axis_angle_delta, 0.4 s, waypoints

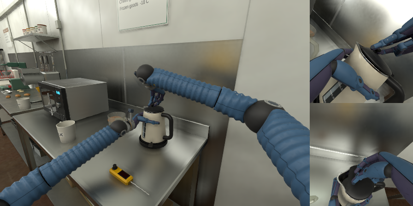R 934 -114 243, 38 18 -91, 40 -92 -1, 15, tips 14 22 145, 24 51 142, 5 54 142, -9 33 63. L 916 -129 156, 10 -99 -10, -99 -10 0, 116, tips 15 23 139, 23 -116 139, 6 -118 137, -11 -120 132. Camera 128 -13 495, 95 -14 -29, -14 -99 1

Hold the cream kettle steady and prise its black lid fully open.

right position: -0.8 -0.9 1.8; rotation: 0.73 -0.68 0.00 11.8; gripper: 0.1; thumb: 0.2 2.9 -0.2; index: -0.4 -1.5 -0.7; middle: 0.0 -1.5 -0.7; ring: 0.0 0.2 -0.5
left position: 0.0 0.0 0.0; rotation: -0.21 0.86 -0.47 0.2; gripper: 11.0; thumb: 0.0 -1.8 0.5; index: -0.1 1.8 0.3; middle: 0.0 1.1 0.1; ring: 0.0 0.4 0.1
